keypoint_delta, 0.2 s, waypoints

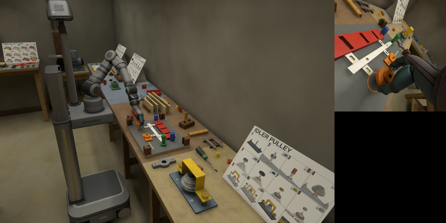R -165 685 1304, -1 100 0, 47 0 -88, 50, tips 13 7 105, 18 69 105, 3 70 105. Base. Camera 765, 1 42 91, 100 -2 0

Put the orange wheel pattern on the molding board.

R499502500509499488495499514t500509500i500494499m500496499 B500500500
